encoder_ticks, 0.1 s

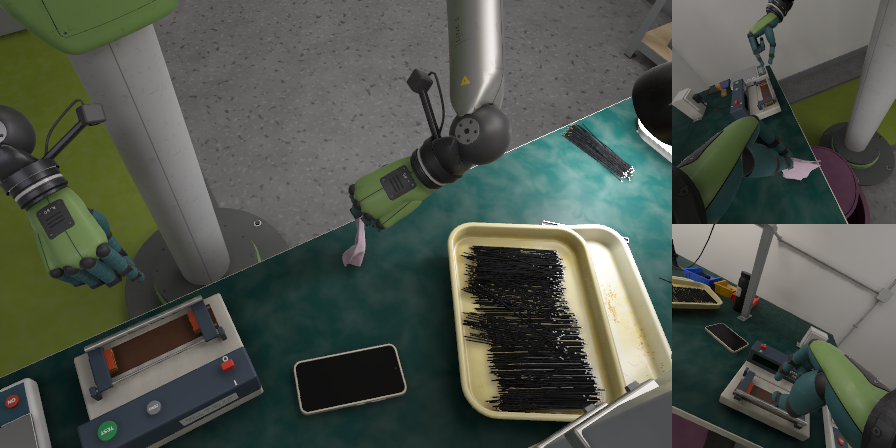R joints 33 66 -73 144 -5 -75 101, 398 -197 176, 30 18 -94, 94 -22 26, 9, tips 13 26 124, 21 55 126, 6 45 63, -10 43 56, -22 42 51. L joints 92 28 -125 71 -29 66 101, 503 128 145, -34 7 -94, 20 98 0, 0, tips 14 -41 126, 18 -53 126, 6 -45 63, -10 -43 56, -22 -42 51. Camera 796 -202 783, -39 37 -85, 66 75 2
2426,2803,1220,3686,1993,1191,3197,9,13,26,124,21,55,126,6,45,63,-10,43,56,-22,42,51,3095,2367,626,2854,1716,2795,3196,0,14,-41,126,18,-53,126,6,-45,63,-10,-43,56,-22,-42,51

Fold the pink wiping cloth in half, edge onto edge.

2426,2803,1220,3686,1993,1190,3197,9,13,27,124,21,55,126,6,45,63,-11,43,56,-22,42,51,3105,2388,621,2887,1717,2763,3222,0,17,-56,121,19,-39,121,6,-44,63,-11,-43,56,-21,-41,51
